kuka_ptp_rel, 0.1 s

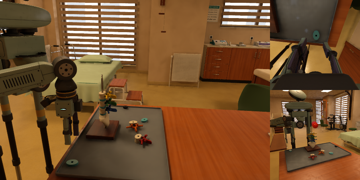R joints 96 92 -72 140 -74 100 -153, 490 -134 126, -1 0 -100, 31 -95 0, 47. Torso joints 620. Base. Camera 874 -642 501, -26 91 -32, 96 29 2

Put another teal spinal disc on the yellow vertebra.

PTP_REL {A1 0.29, A2 -0.88, A3 -2.20, A4 0.50, A5 -2.23, A6 -0.75, A7 -0.15}
